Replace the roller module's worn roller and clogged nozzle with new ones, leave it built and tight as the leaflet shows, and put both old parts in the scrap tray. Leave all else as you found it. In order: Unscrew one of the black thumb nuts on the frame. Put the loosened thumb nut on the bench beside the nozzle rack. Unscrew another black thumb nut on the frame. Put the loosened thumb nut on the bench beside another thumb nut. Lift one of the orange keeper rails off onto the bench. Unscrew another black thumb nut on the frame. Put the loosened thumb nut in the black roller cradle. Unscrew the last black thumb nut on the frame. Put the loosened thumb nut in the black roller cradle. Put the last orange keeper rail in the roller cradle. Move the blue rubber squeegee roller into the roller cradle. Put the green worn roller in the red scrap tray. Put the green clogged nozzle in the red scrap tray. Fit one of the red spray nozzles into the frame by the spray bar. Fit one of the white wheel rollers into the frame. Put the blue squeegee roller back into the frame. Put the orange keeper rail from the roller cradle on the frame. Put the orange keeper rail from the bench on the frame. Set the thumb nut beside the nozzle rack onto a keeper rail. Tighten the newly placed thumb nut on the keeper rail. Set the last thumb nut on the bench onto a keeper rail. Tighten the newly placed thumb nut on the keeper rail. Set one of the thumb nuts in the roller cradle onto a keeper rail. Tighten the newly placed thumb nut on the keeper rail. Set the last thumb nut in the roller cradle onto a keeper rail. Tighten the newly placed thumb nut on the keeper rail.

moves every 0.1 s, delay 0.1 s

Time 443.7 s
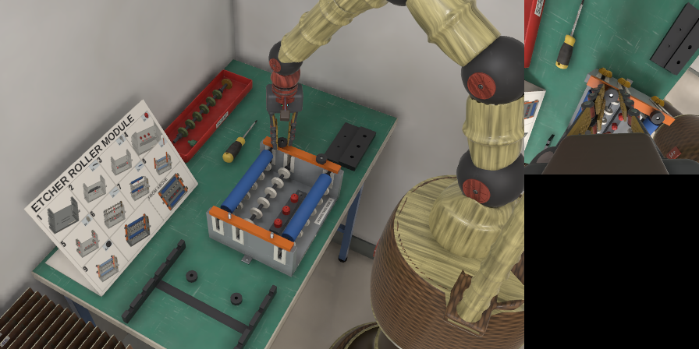C550 R517773513501600501600500493027e565623467

R501497499500551500500
R501497499500551500500
R501497499500551501500
R501497500500551501500
R501497500500550500500
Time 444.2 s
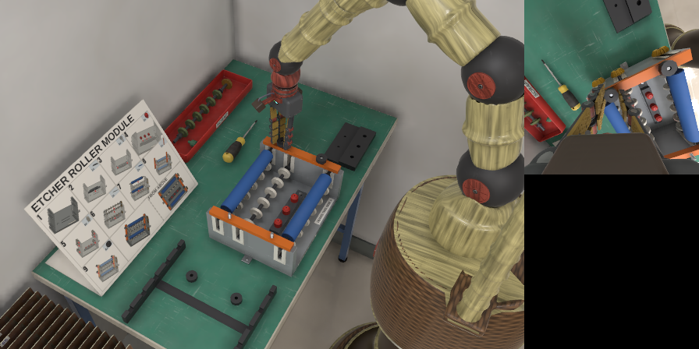C550 R516773513501600500559500419027e565623467

R501497500501550500500
R501497500501551500500
R501497500500548500500
R501497500500529500500
R501497500500510500500
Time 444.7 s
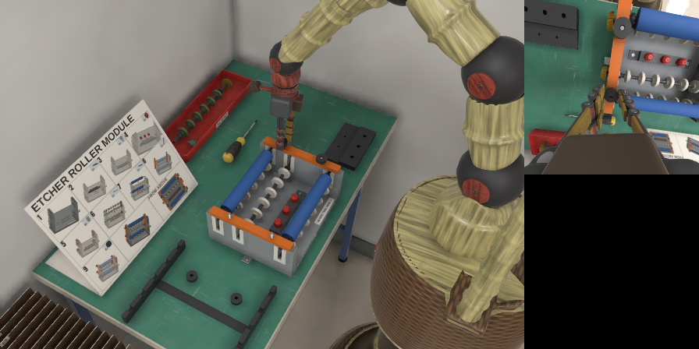C550 R516773513500600499461499408027e565623467

hold
hold
R501497500500500500515
hold
hold
hold
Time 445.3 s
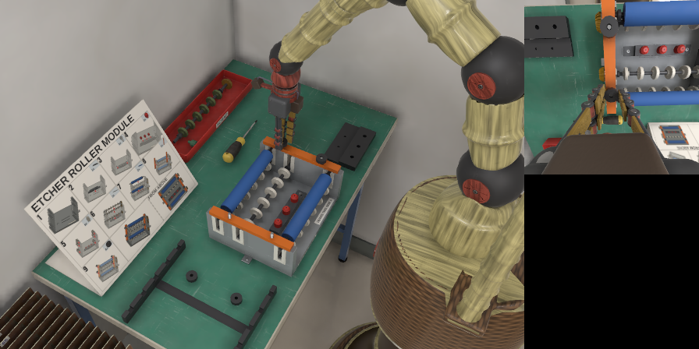C550 R516773513500600499452500412027e565623467

hold
hold
hold
hold
R501499499500496500500
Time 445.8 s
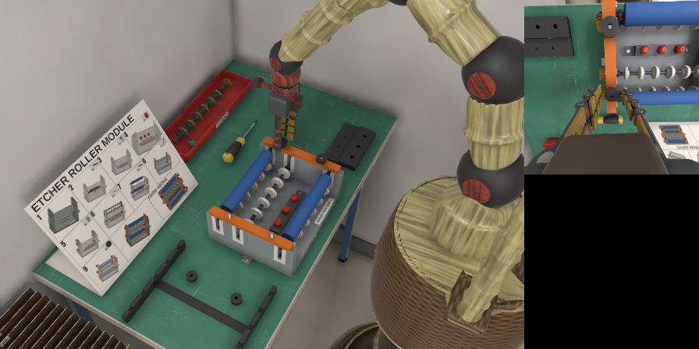C550 R516772514500600499452499412042e565623467

R502499499501478500500
R501499499501460500500
R501499499500451500500
R500498500500449500500
R501498500500449500500
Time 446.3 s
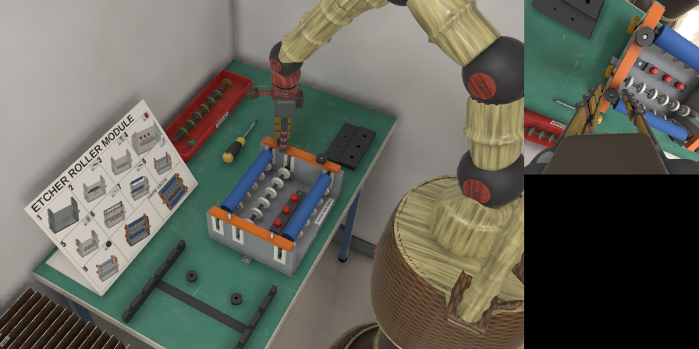C550 R516773513501600500511500401042e565623467

R501498499500450500500
R501499499500450500500
R501499499500449500500
R501498499500449500500
R501498499500449500500
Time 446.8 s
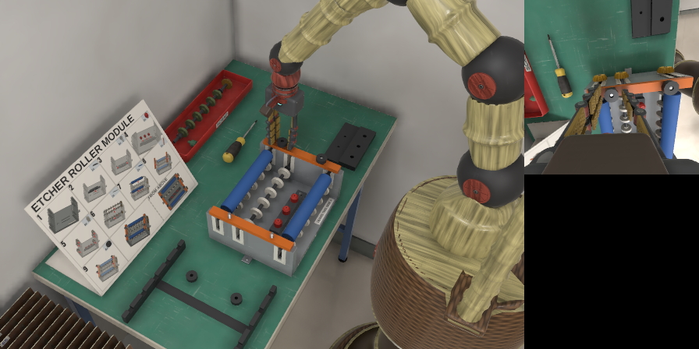C550 R516773513500600501583500444042e565623467

R501498499500449500500
R501499499500450500500
R501498500500450500500
R501498500500449500500
R501498500500449500500
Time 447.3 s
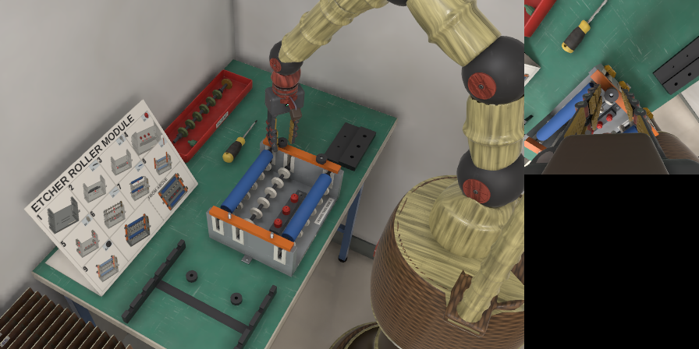C550 R517772513500600501590500544042e565623467

R501499499500449500500
R501499499500450500500
R501499499500450500500
R501498499500449500500
R501498499500449500500
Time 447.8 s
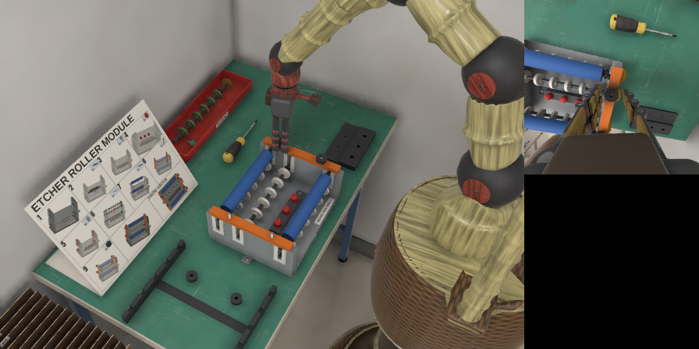C550 R517773514500600500516500599042e565623467

R501499500501449500500
R501499500500449501500
R501498499500450500500
R501498499500450500500
R501499499500449500500
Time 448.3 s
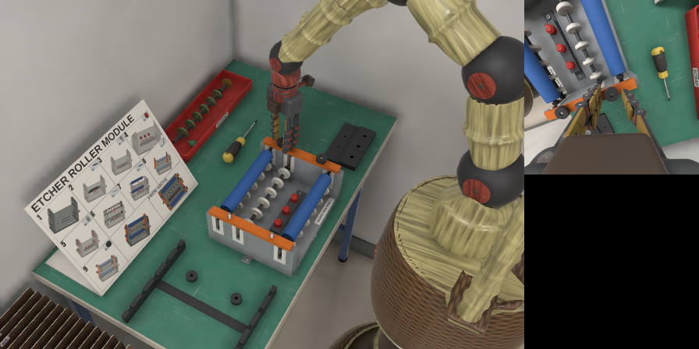C550 R517772514500600500428500569042e565623467

R501499499500449500500
R501498499500449500500
R501498499500450501500
R500498499500450501500
R501498500500453500500
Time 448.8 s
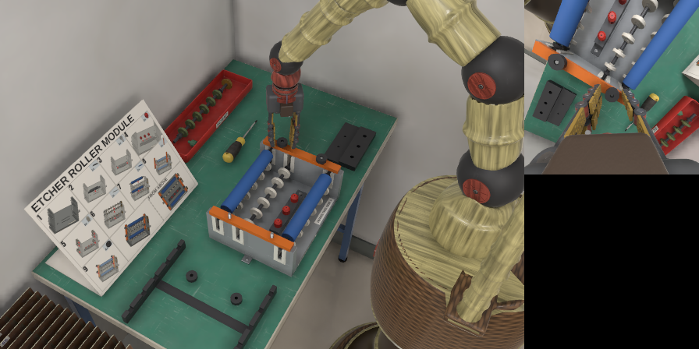C550 R516773514500600499402500481042e565623467

R501498500500470500500
hold
hold
R501498499501500500476
hold
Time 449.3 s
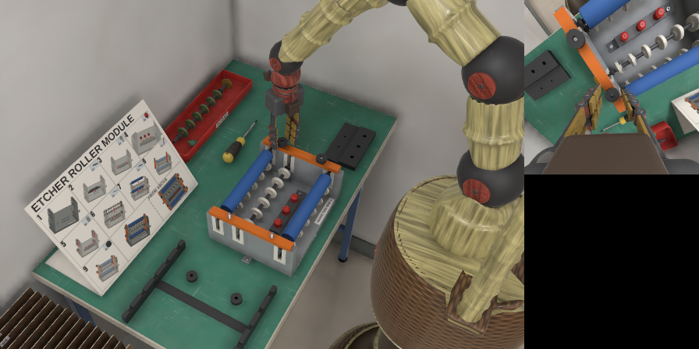C550 R516773514500600499415500447042e565623467

hold
hold
hold
hold
hold
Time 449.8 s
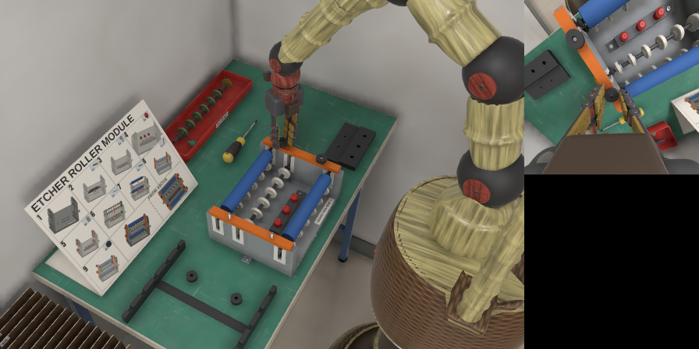C550 R516772514500600500415500447028e565623467

hold
hold
hold
hold
hold
R502499500500522500500
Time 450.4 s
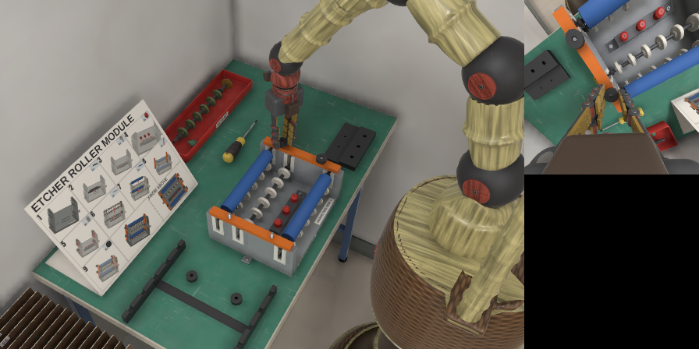C550 R516772514500600500415500447027e565623467

R502499500500543500500
R502499500500550500500
R502499500500551500500
R502499500500552500500
R502498500500552500500
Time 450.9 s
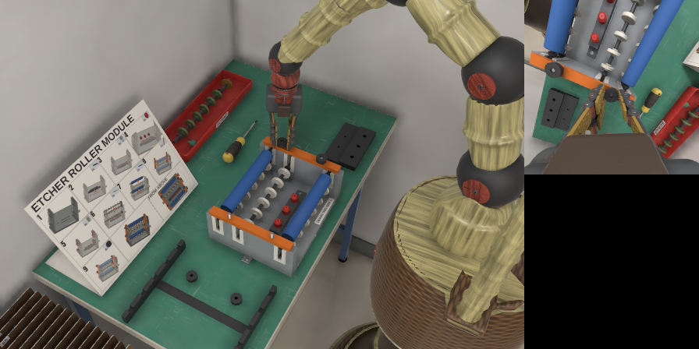C550 R516773514500600500401500513027e565623467

R502498500500551500500
R502498499500551501500
R502498499500552501500
R502498499500552500500
R502498499500551500500
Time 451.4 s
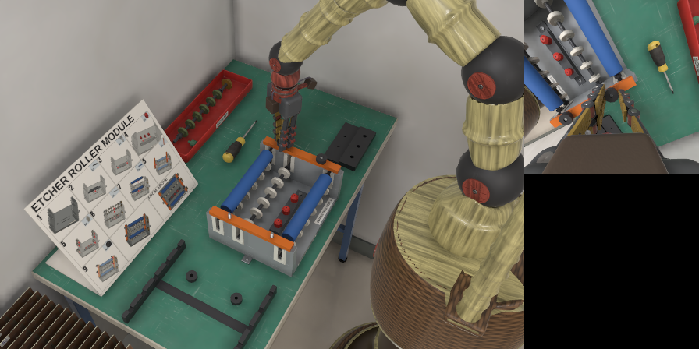C550 R516773514499600500454500589027e565623467

R502498499500551500500
R502498499500552500500
R502498499500552500500
R502498499500551500500
R502498499500551500500
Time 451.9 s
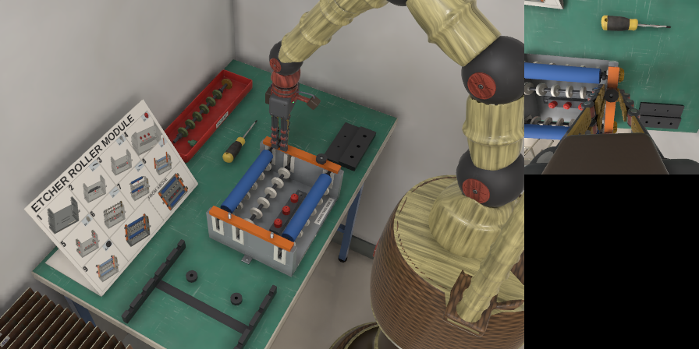C550 R517773514499600501547500588027e565623467

R502498499500551500500
R501498499500552500500
R501498499500552500500
R501498499500551500500
R501498499500550500500
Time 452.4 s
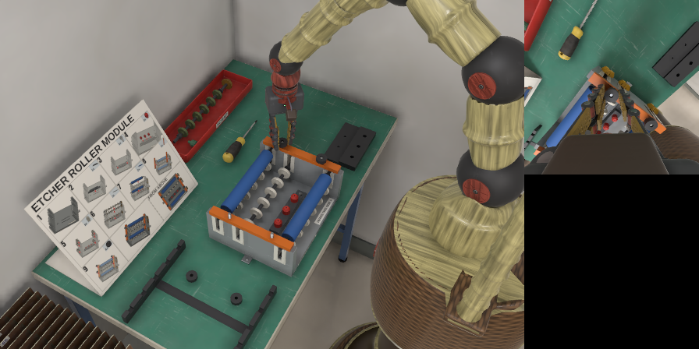C550 R517773513500600501599500511027e565623467

R501498499500551500500
R501498499500551500500
R501498499500551500500
R501498499500551500500
R501498500500551500500
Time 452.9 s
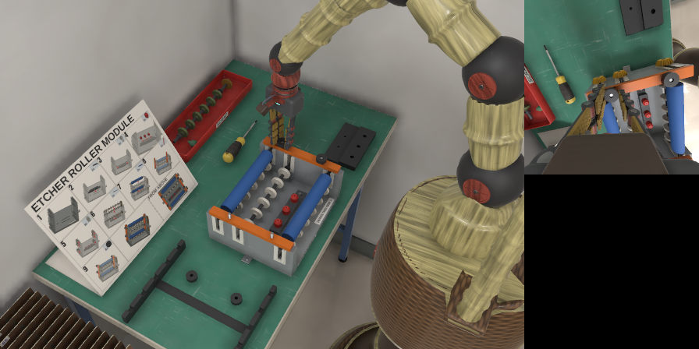C550 R516773513501600501567500425027e565623467

R501498500500551500500
R501498500500551500500
R501498500500550501500
R501498500500547501500
R501498500500530500500
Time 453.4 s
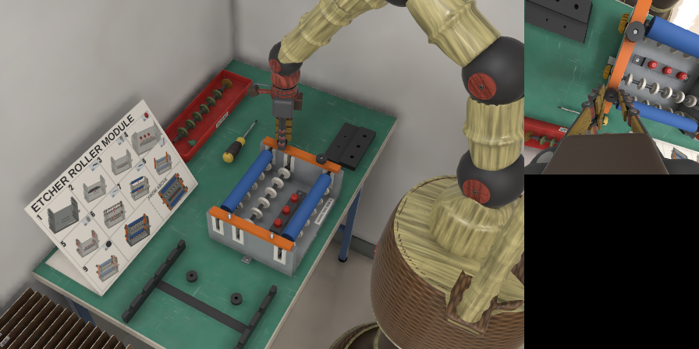C550 R516773513501600500477500403027e565623467

hold
hold
R501498500500500500500
R501498500500500500515
hold
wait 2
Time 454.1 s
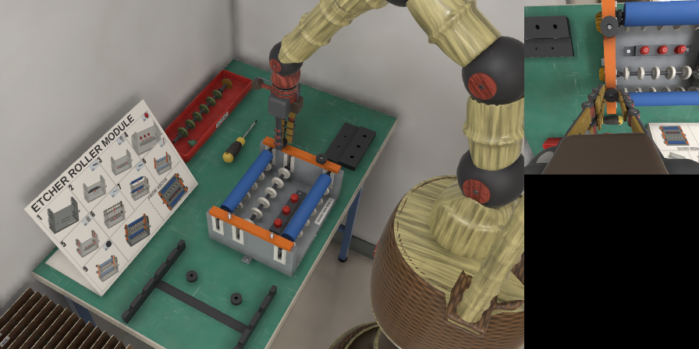C550 R516773513500600500452500412027e565623467

hold
hold
hold
hold
R501499499500496500500
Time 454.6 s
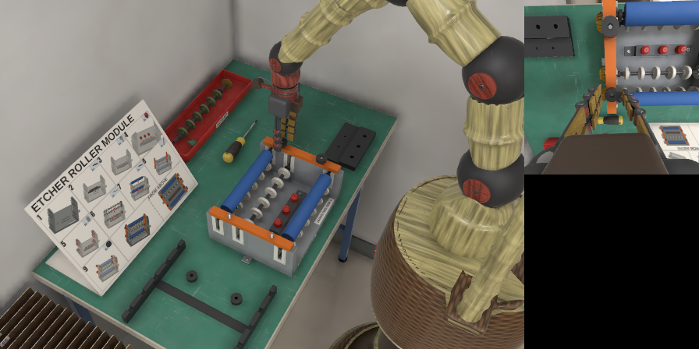C550 R516773514501600500452500412042e565623467

R501499499500479500500
R501499499500460500500
R501498499500451500500
R501498499500449500500
R501498499500449500500
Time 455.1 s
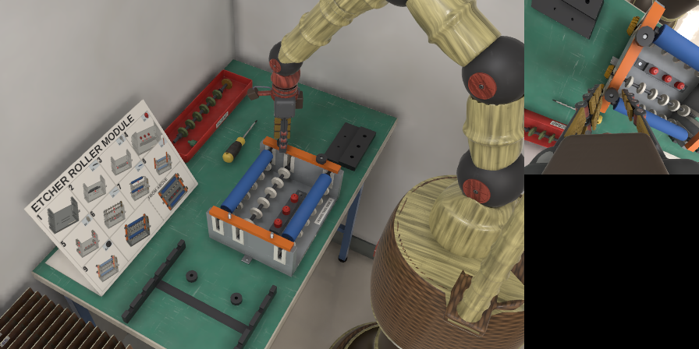C550 R516773513501600500511500401042e565623467

R501498499500449500500
R501498500500450500500
R501499500500450500500
R501499500500449500500
R501499499500449500500
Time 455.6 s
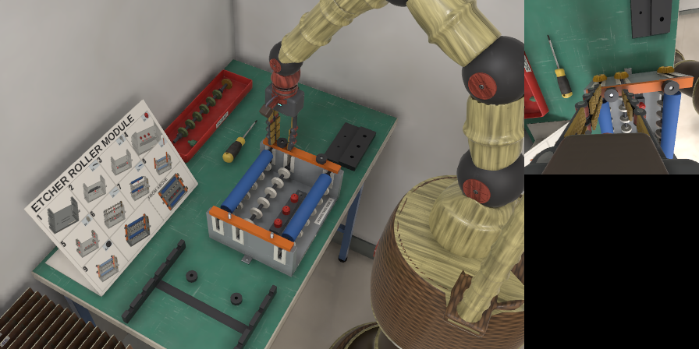C550 R516773513501600501582500443042e565623467

R501498499500449500500
R501498499500449500500
R501498500500450500500
R501499500500450500500
R500499499500449500500
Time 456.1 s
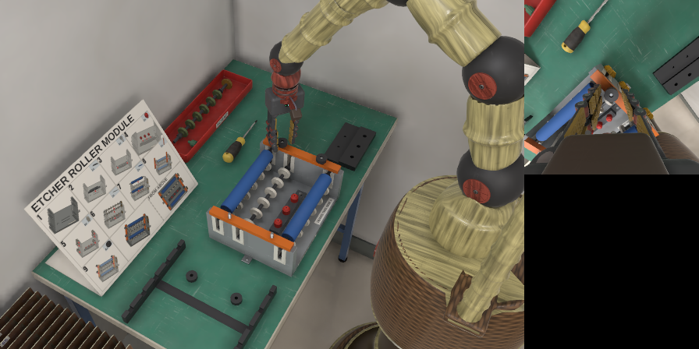C550 R517773513500600501590500544042e565623467

R501498499500449500500
R501498499500449500500
R501498499500450500500
R501499499500450500500
R501499500500449500500
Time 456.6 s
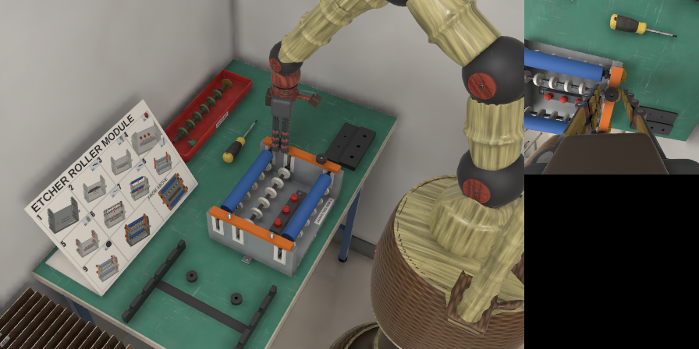C550 R517773514499600500516500599042e565623467

R501498500500449500500
R500498499500449500500
R501499499501449500500
R501499499501450501500
R501498499500450500500
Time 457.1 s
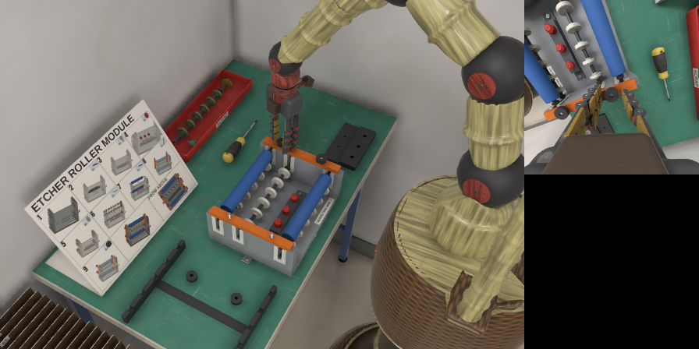C550 R517773514500600500428500569042e565623467

R501498499500449500500
R501499499500449500500
R501499499500450500500
R501498500500450500500
R501498500500453500500
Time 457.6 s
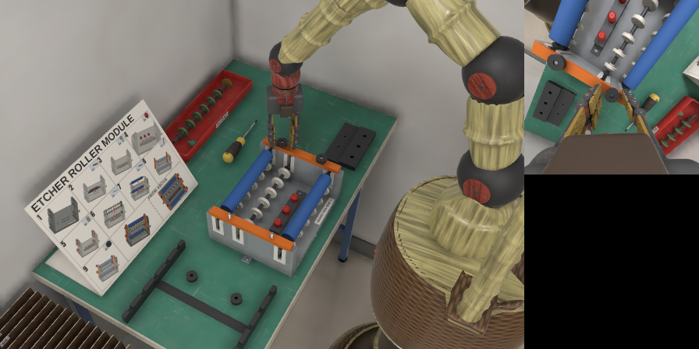C550 R516773514500600499402500481042e565623467

R501498499500470500500
hold
hold
R501498499500500500476
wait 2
R501499500
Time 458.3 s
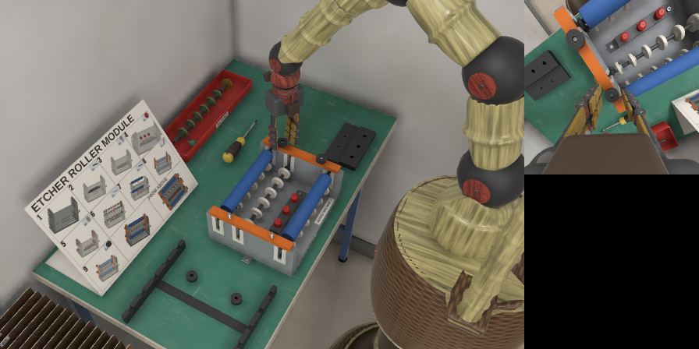C550 R516773514501600499415500447042e565623467

hold
hold
hold
hold
hold
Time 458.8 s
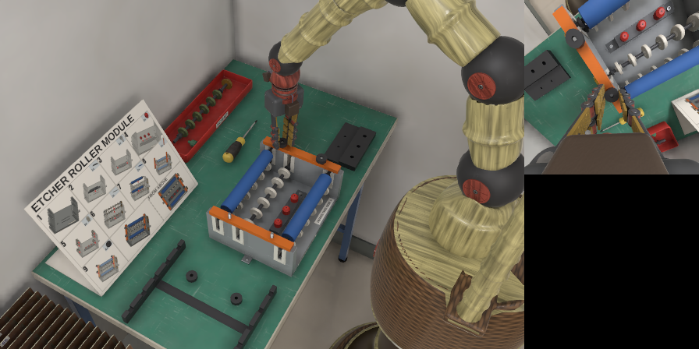C550 R516773514501600499415500447027e565623467

hold
hold
hold
R501498500500521500500
R501498500500543500500
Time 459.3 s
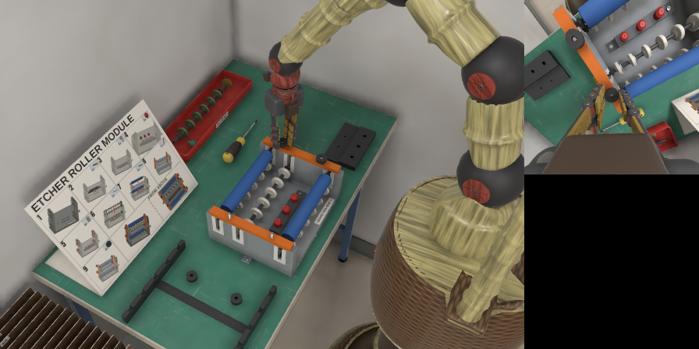C550 R516773514500600499415500447027e565623467

R502498500500551500500
R502498500500551500500
R502498500500550500500
R502498500500550500500
R502498499500551500500
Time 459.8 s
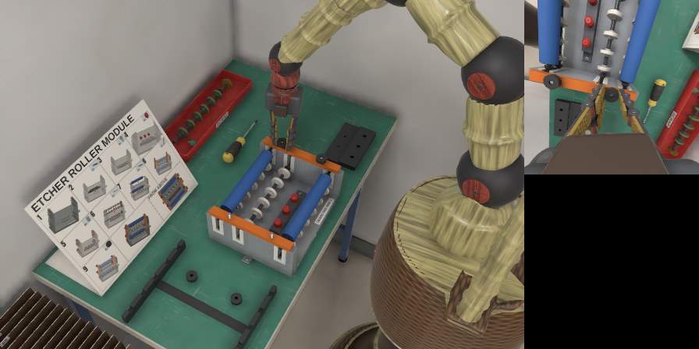C550 R516773514500600499406500533027e565623467

R502498499500551500500
R502498499500551500500
R502498499500551500500
R502498499500551500500
R502498499500551500500
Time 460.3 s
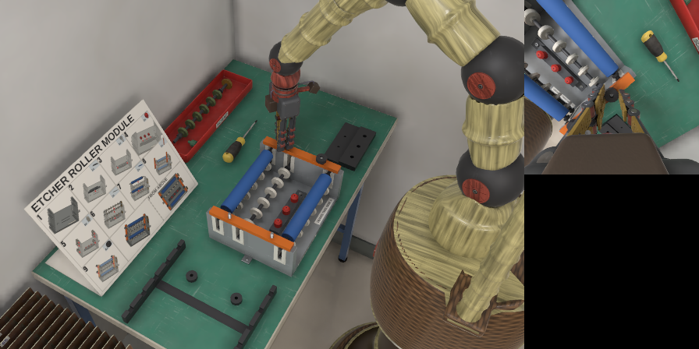C550 R516773514499600500473500596027e565623467

R502498499500550500500
R502498499500550500500
R502498499500551500500
R502498499500551500500
R502498499500551500500
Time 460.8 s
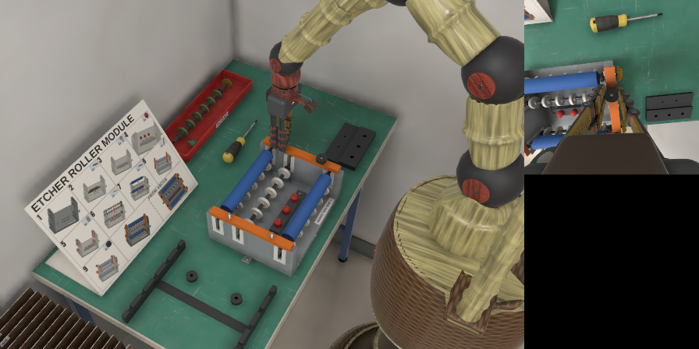C550 R517773514499600500563500577027e565623467

R502498499500551499500
R502498499500551499500
R502498499500551500500
R501498499500550500500
R501497499500550500500
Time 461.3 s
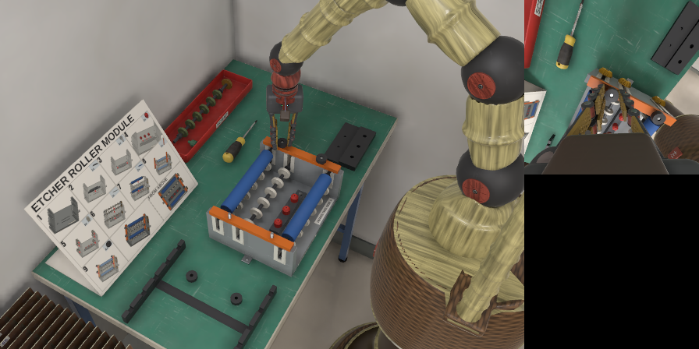C550 R516773513500600501600500492027e565623467

R501497499500551500500
R501497499500551500500
R501497499500551500500
R501497499500551500500
R501497499500551500500
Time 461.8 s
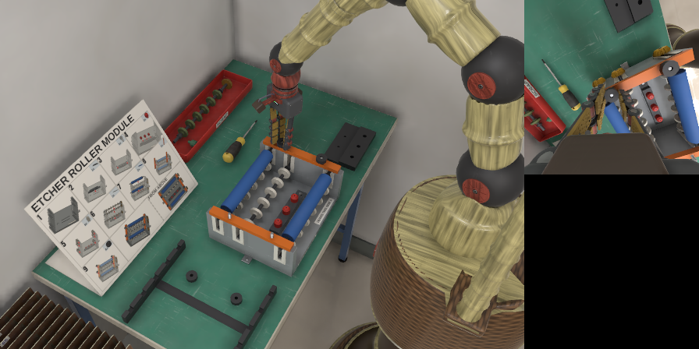C550 R516773513500600500559500419027e565623467

R501497499500551500500
R501497499500551500500
R501497499500547500500
R501497499500529500500
R501497500500510500500
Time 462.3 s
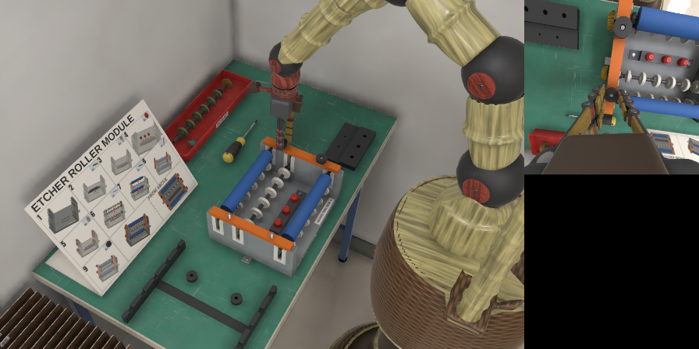C550 R516773514501600500461500408027e565623467

hold
hold
R501497500500500500515
hold
hold
hold
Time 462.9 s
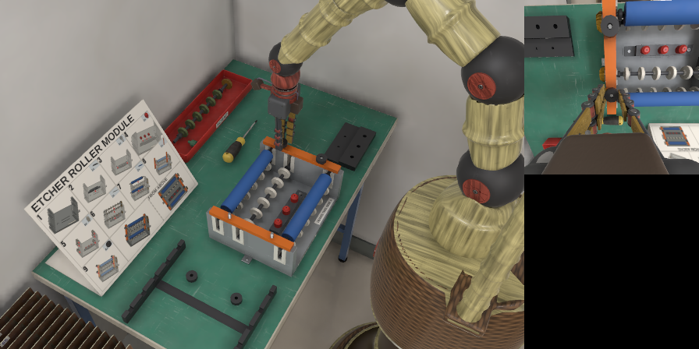C550 R516773514501600500452500412027e565623467

hold
hold
hold
hold
hold
hold
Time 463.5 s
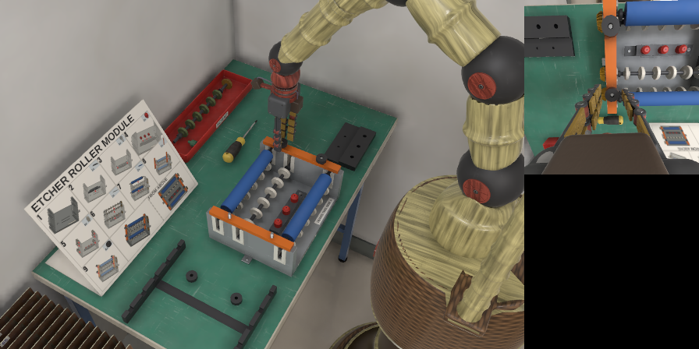C550 R516773514501600500453500412042e565623467

R501499498500488500500
R501499498500466500500
R501499499500451500500
R501498500500447500500
R501498500500446500500
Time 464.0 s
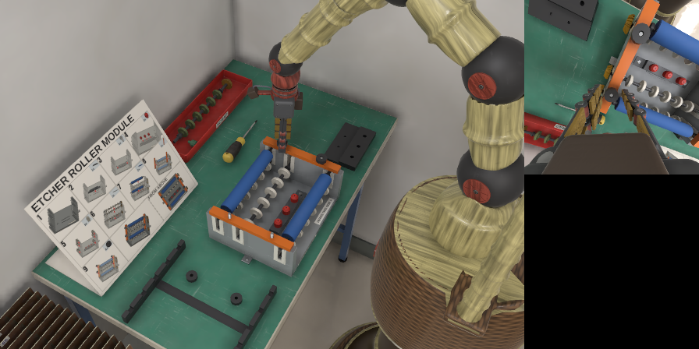C550 R516773513501600500504500400042e565623467

R501498499500446500500
R501499499500446500500
R501499499500446500500
R501498499500447500500
R501498500500447500500
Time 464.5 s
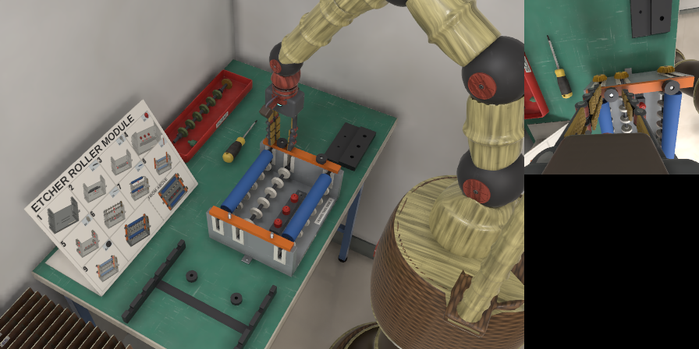C550 R516773513500600501587500451042e565623467

R501498500500446500500
R501499500500446500500
R501499499500446500500
R501498499500446500500
R501498499500446500500
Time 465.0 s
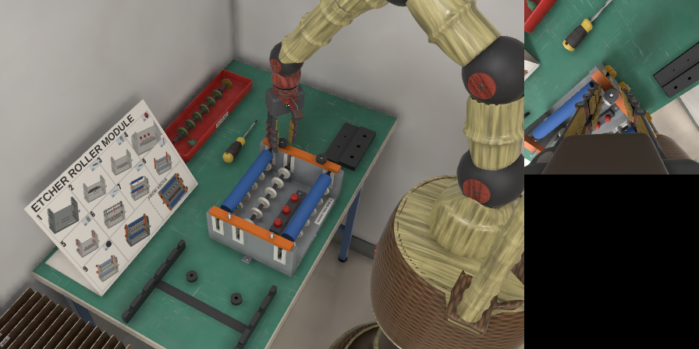C550 R517773513499600501587500549042e565623467

R501498500500447500500
R501498500500447500500
R501498499501446500500
R501499499501446500500
R501499499500446500500
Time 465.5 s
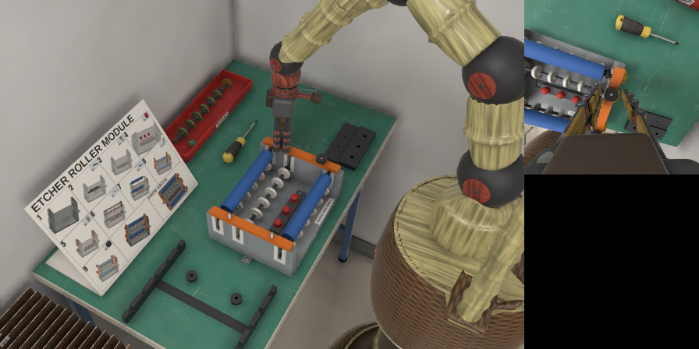C550 R517773514499600500505500600042e565623467

R500499500500446500500
R500498500500446500500
R501498499500446500500
R501498499500447500500
R501499499500459500500
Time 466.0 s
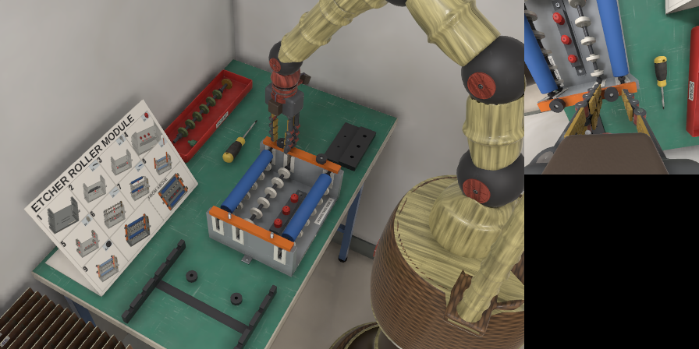C550 R516773514500600499417500556042e565623467

R501498499500480500500
hold
hold
R501499499500500500476
hold
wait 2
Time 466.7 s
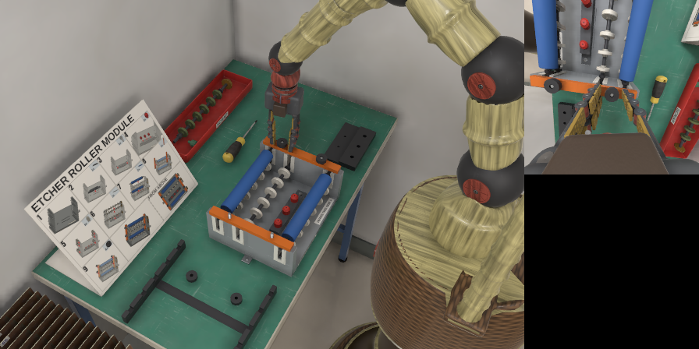C550 R516773514500600499405500531042e565623467

hold
hold
hold
hold
hold
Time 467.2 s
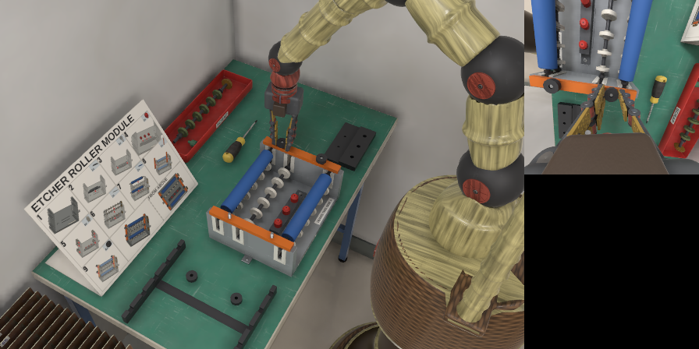C550 R516773514500600499405500531028e565623467

hold
hold
hold
hold
hold
R502498499500523500500
